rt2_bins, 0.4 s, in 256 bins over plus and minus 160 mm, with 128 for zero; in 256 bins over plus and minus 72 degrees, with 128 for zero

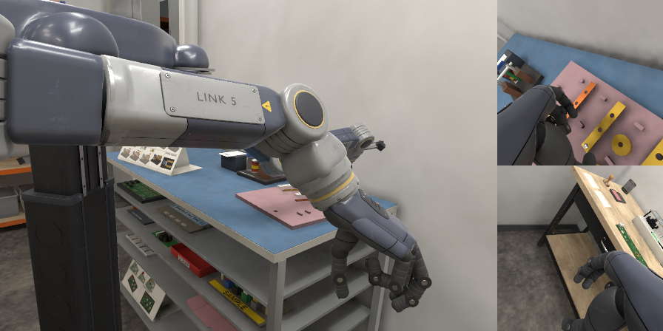R 492 -241 174, 1 0 -100, 100 0 1, 49, tips 15 14 125, 24 79 126, 6 78 125, -10 40 66, -21 40 60. L 506 591 54, 0 0 -100, 45 -89 0, 33, tips 16 -12 115, 16 -77 109, 6 -43 75, -10 -40 66, -21 -39 59. Base. Camera 411 -642 428, -19 95 -25, 98 20 4

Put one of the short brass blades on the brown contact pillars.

0 128 128 128 128 128 128 124 128 128 128 128 128 128 128 128 128 128 128 128 128 128 128 131 130 121 128 128 128 218 129 118 128 129 134 128 128 128 128 128 128 128 128 128 128 128 128 128
